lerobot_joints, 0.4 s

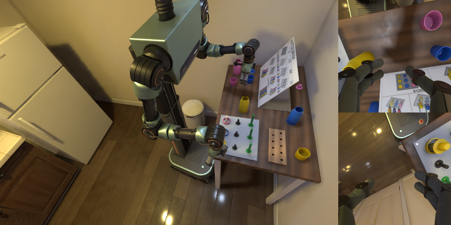R joints -14 11 122 11 -107 -64, 331 -272 157, 0 0 -100, 34 94 0, 72, tips 0 -45 146, 12 44 146, -12 44 146. L joints -12 21 122 22 -108 -84, 342 300 176, 0 -1 -100, 9 100 -1, 39, tips 0 28 145, 12 -28 147, -12 -28 147. Torso joints 939. Base. Camera 439 -587 994, -44 46 -77, 86 45 -23
{"right_j1.pos": -14.4, "right_j2.pos": 11.1, "right_j3.pos": 122.1, "right_j4.pos": 11.2, "right_j5.pos": -107.1, "right_j6.pos": -64.0, "right_grip.pos": 57, "right_thumb_x.pos": 0.0, "right_thumb_y.pos": -45.2, "right_thumb_z.pos": 145.6, "right_index_x.pos": 11.5, "right_index_y.pos": 44.2, "right_index_z.pos": 146.3, "right_middle_x.pos": -11.5, "right_middle_y.pos": 44.3, "right_middle_z.pos": 146.4, "left_j1.pos": -12.2, "left_j2.pos": 20.7, "left_j3.pos": 122.2, "left_j4.pos": 21.6, "left_j5.pos": -107.9, "left_j6.pos": -83.6, "left_grip.pos": 31, "left_thumb_x.pos": 0.0, "left_thumb_y.pos": 28.4, "left_thumb_z.pos": 145.1, "left_index_x.pos": 11.5, "left_index_y.pos": -27.7, "left_index_z.pos": 146.6, "left_middle_x.pos": -11.5, "left_middle_y.pos": -27.5, "left_middle_z.pos": 146.5, "t1.pos": 939.5, "forward.pos": 0.0, "left.pos": 0.0, "turn_left.pos": 0.0}

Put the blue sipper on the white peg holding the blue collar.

{"right_j1.pos": -14.3, "right_j2.pos": 11.0, "right_j3.pos": 122.1, "right_j4.pos": 11.1, "right_j5.pos": -107.2, "right_j6.pos": -64.1, "right_grip.pos": 58, "right_thumb_x.pos": 0.0, "right_thumb_y.pos": -44.8, "right_thumb_z.pos": 145.6, "right_index_x.pos": 11.5, "right_index_y.pos": 44.6, "right_index_z.pos": 146.3, "right_middle_x.pos": -11.5, "right_middle_y.pos": 44.7, "right_middle_z.pos": 146.4, "left_j1.pos": -12.7, "left_j2.pos": 27.4, "left_j3.pos": 120.7, "left_j4.pos": 28.0, "left_j5.pos": -104.6, "left_j6.pos": -79.2, "left_grip.pos": 31, "left_thumb_x.pos": 0.0, "left_thumb_y.pos": 28.7, "left_thumb_z.pos": 145.2, "left_index_x.pos": 11.5, "left_index_y.pos": -28.1, "left_index_z.pos": 146.7, "left_middle_x.pos": -11.5, "left_middle_y.pos": -27.9, "left_middle_z.pos": 146.6, "t1.pos": 939.5, "forward.pos": 0.0, "left.pos": 0.0, "turn_left.pos": 0.0}
